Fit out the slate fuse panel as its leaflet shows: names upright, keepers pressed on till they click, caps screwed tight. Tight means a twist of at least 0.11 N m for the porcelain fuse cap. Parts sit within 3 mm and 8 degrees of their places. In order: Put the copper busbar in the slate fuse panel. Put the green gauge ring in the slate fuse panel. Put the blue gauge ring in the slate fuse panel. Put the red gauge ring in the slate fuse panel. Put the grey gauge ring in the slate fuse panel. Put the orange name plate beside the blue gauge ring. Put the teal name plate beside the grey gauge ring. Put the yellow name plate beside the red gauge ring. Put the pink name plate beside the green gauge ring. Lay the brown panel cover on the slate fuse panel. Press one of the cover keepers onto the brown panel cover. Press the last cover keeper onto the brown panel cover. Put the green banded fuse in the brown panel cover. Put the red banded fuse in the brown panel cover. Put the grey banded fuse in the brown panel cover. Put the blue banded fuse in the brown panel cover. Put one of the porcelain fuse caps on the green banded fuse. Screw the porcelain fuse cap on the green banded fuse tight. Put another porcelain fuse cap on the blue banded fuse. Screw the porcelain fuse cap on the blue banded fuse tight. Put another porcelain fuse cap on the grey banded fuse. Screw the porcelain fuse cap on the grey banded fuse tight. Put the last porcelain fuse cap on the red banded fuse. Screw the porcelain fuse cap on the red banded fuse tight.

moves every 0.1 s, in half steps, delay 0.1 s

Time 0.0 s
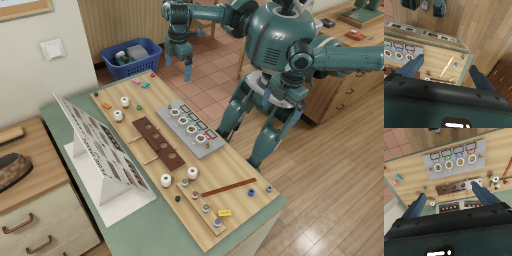C546 R490647458500600501562501422110e483617527 L578653410499600500559500419110e651588400

hold
B504497500
B513490500
B524482500
B530479500
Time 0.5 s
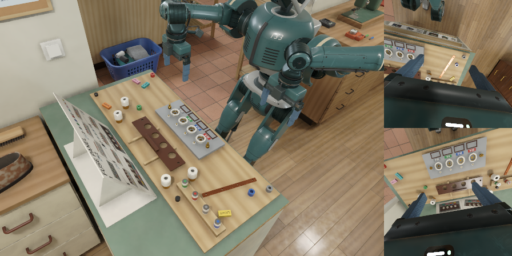C546 R485647458500600501562501422110e477617527 L573653410498600500559501419110e645588400

B526481500
B515489500
hold
hold
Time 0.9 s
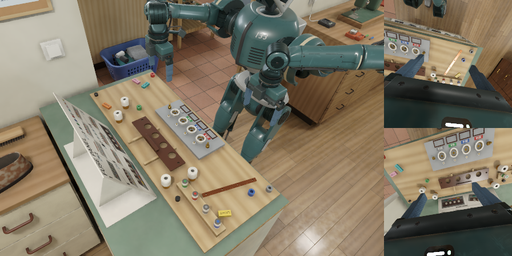C546 R474647458501600501562500422110e467617527 L562653410499600500559500419110e635588400

hold
hold
hold
hold
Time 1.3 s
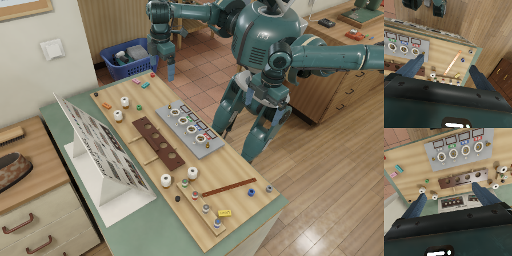C546 R475647458500600501562501422110e468617527 L563653410499600500559500419110e636588400

hold
hold
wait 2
L502500497500498500500
L504498491501496503500
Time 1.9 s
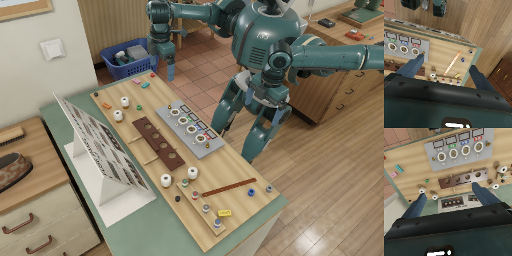C546 R475647458500600501562501422110e468617527 L563653410499600500559500419110e636588400

L505496482499494504500e518508502
L510496475499490504500e521508505
L512496472501488506500e525512505
L513498467503488507500e531520504
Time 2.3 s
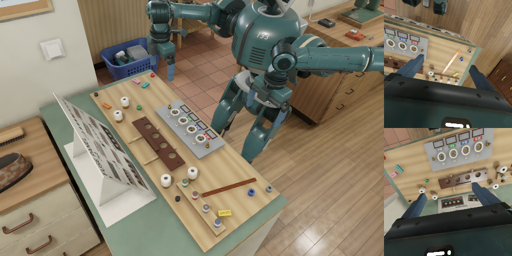C546 R475647458500600501562501422110e468617527 L565652406496600500564502423110e641591400

L516498462502486508500e533524505
L520500460502484508500e535530505
L521502459503484509500e537534503
L521506459506484509500e535538502
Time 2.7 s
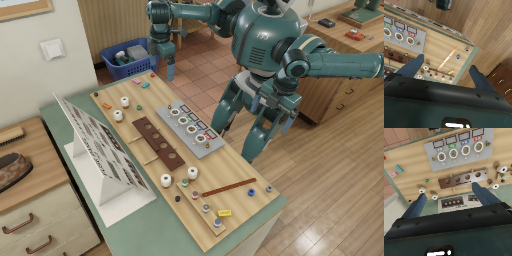C546 R475647458500600501562501422110e468617527 L568652398490599501571508430110e648597401

L521512459508484510500e533544501
L519518462508484510500
L515520464509486511500
L510526468510490510500e519556494
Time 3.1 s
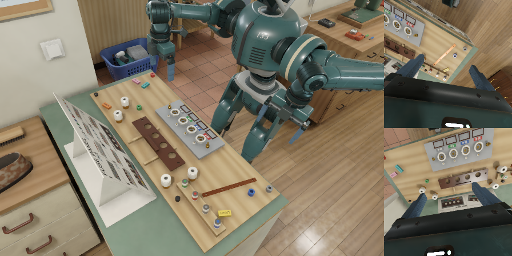C546 R475647458500600501562501422110e468617527 L572655390482598505578518439110e655608401

L505532472510492510500e510560490
L497536476510494507500e503564485
L489538480510498507500e494564481
L481540485511502505500e484560477
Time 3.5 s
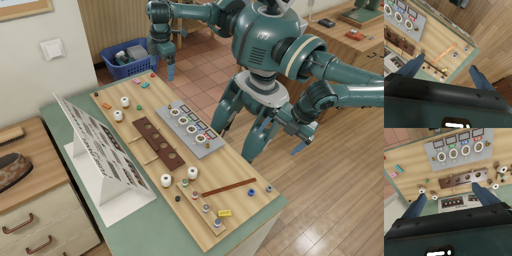C546 R475647458500600501562501422110e468617527 L573662384475596512579527445110e656621398

L474538492509504504500e476552474
L469538496507506500500
L462536499504510501500e462544474
L457532500503512499500e453540470
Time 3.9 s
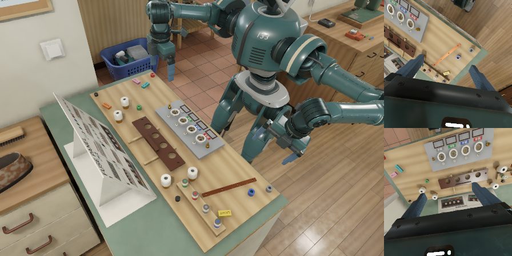C546 R475647458500600501562501422110e468617527 L567670383474595519576533444110e650631393

Re501498503 L456528501501514496500e450522473
L456522501497516493500e447508471
L456518501493516493500e443500473
L458514501491516492500e444498476
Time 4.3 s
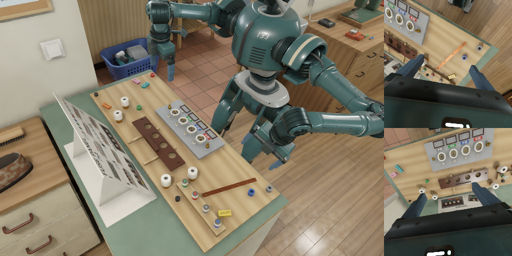C546 R475647458500600501562501422110e468617527 L558675383479595521571530436110e638634387

L462510499490514490500e449490480
L466506496488512492500e454482483
L470502494487512491500e457480485
Re500500500 L475500490487512491500e459478489
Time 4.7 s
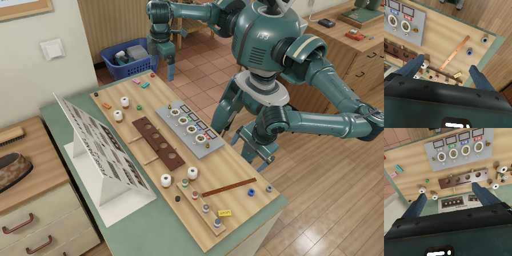C546 R475647458500600501562501422110e468617527 L550677382487598516566521428110e628631384

L479496488485510490500e460478492
L483494489487508491500e467474495
L486492488488506492500e469476496
L489492488487506494500e475478498
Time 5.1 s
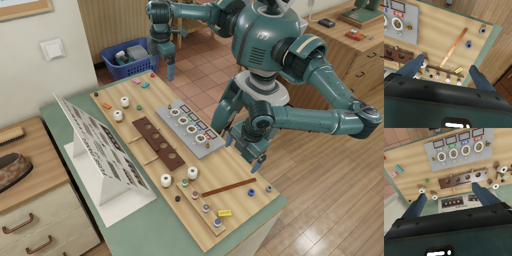C546 R475647458500600501562501422110e468617527 L546676380495600507562509422110e621626382

L492494490489504495500e484484499
L494494491493502495500e488484499
L497496493495502497500
L498498496
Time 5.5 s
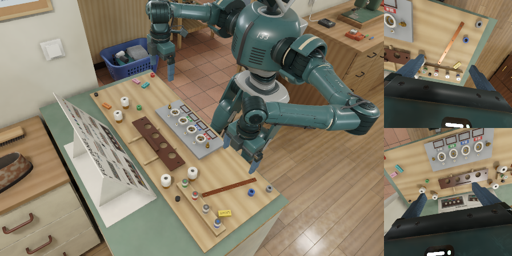C546 R475647458500600501562501422110e468617527 L544674377498600501560501420110e618623382

hold
hold
R493514517e493504522 L500514500500480500460
R485528536500502500500e487496547 L500530500500458500460
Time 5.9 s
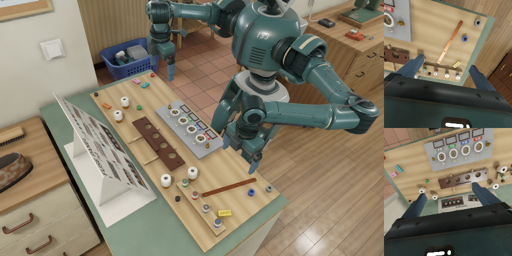C546 R475647458500600501562501422110e468617528 L544674377499600499560500420110e618623382

R473546557500506500500e483496575 L500536500500436500460
R465558573500510500500e482508587 L500532500500420500460
R463566583500512500500 L500532500500412500460
R461568585500512500500 L500532500500412500460
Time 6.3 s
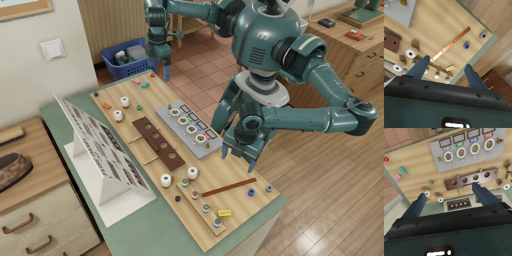C546 R470658471500600501558501419110e464619545 L545681378499600499591500458076e618626382

R461570585500510500500 L501532498500410500460
R461572585501510498500 L501532498500410500466
R461570585501512498500 L501532498500410500500e500502500
R461568585500512500500 L500532500500410500500
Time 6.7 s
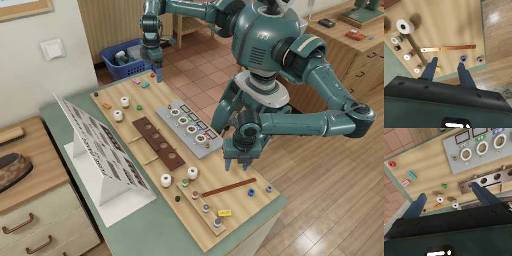C546 R462672489501600501552500414110e464627564 L545688379500600499598500521040e618627382

R465562580500510500500 L502530501500410500500
R469556571500508500500 L502532501500410500500
R477542552 L500532500499410502500
R484528538 L500534500500410500500
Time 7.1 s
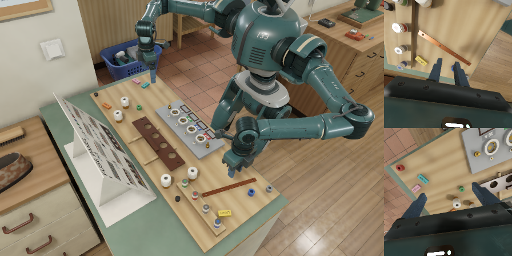C546 R455685505501600501546500411110e468632579 L544695380501600499565500576029e618629382

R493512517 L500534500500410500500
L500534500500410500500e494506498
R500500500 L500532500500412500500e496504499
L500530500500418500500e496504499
